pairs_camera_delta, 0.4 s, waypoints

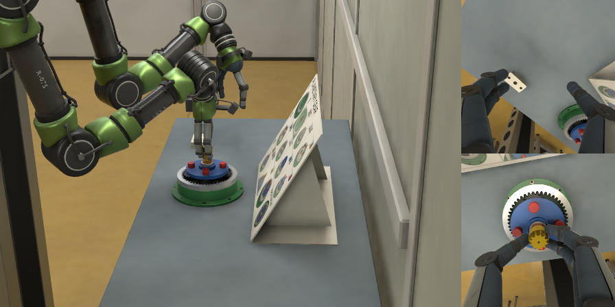R -61 -9 1894, 2 93 37, -14 37 -92, 21, tips 0 -20 145, 12 18 147, -12 16 146. L -1 -157 2162, 2 92 40, 63 30 -72, 90, tips 0 54 146, 12 -53 147, -12 -53 147. Base. Camera 852, -2 -92 -39

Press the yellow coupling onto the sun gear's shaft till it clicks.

R: position x=+1 y=+7 z=+3 rotation rx=-0.1 ry=-0.1 rz=+0.1 grip=-16 thumb thumb_x=+0 thumb_y=+29 thumb_z=-14 index index_x=+0 index_y=-27 index_z=-13 middle middle_x=+0 middle_y=-22 middle_z=-10 | L: position x=+0 y=+0 z=+0 grip=+1 thumb thumb_x=+0 thumb_y=-1 thumb_z=+0 index index_x=+0 index_y=+0 index_z=+0 middle middle_x=+0 middle_y=+0 middle_z=+0 | base forward=+0 left=+0 turn_left=+0.0
